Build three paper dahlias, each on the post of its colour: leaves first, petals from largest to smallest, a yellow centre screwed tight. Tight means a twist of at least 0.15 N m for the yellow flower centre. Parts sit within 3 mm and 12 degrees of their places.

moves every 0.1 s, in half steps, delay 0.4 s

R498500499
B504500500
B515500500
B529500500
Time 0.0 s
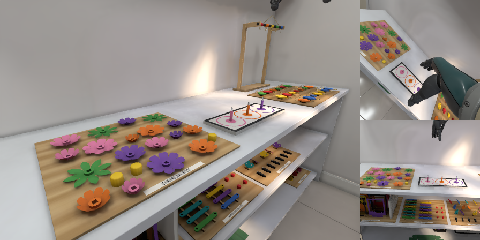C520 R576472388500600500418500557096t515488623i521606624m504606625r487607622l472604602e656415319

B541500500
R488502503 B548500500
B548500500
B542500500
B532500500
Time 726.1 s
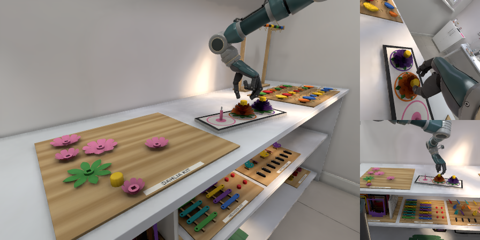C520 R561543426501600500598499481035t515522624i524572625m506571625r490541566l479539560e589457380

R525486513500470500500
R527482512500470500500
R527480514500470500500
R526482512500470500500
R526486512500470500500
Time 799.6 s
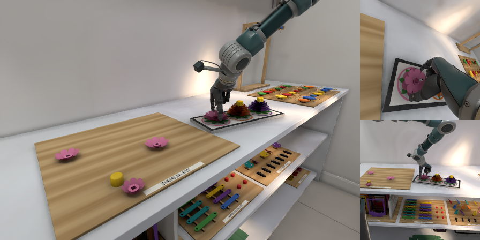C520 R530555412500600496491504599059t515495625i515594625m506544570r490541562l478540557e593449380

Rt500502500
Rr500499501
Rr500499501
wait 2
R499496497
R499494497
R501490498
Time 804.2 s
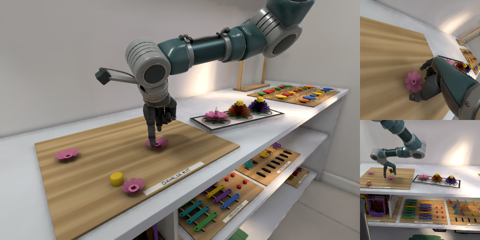C520 R480556365500600500508500600051t515501625i515590625m506544574r490540566l479539559e554491370

R501508498t499500500i500499500
R501510498t500502500i500496500
R501510498t500499500i500503500
R501508498
R501504498
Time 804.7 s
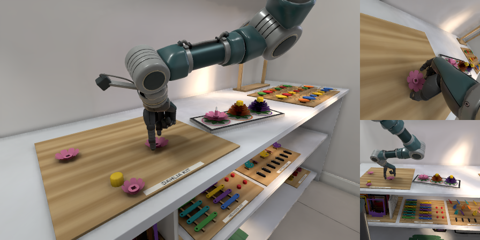C520 R480558365500600500508500600046t516504625i515588625m506544574r490540566l479539559e553492369

R501502498
R501502498
hold
hold
hold
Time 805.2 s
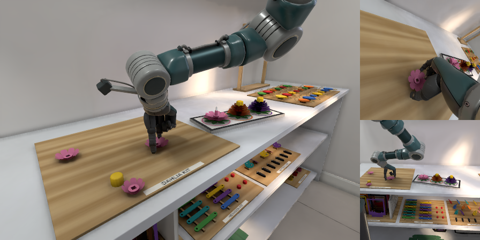C520 R480561365500600500508500600047t515505625i515589625m506544574r490540566l479539559e553493369

Rt500503500i500495500
hold
Ri500495500
Rt500503500i500495500
Ri500495500
Ri500495500
Rt499503500i499495500
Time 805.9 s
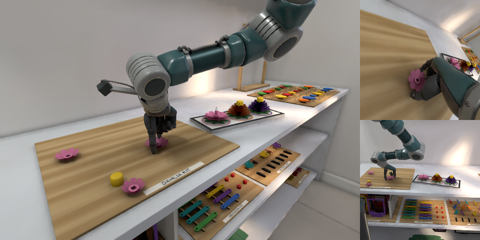C520 R480561365500600500508500600042t516507625i515584625m506544574r490540566l479539559e553493369

Rt499500500i500498500
Rt500503500i500497500m500500498r500500498l500500499
Rm500500497r500500497l500500498
Rt501504500i500496500m500500497l501500497
Rt500504500m500500497r500500497
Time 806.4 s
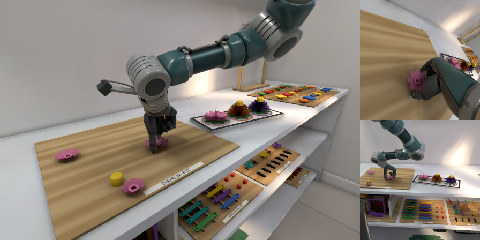C520 R480561365500600500508500600038t515509625i515579625m506544574r490540566l479539559e553493369

R500500496t500505500m500500497r500501498l500501498
hold
Rr500501499l500501499
hold
hold
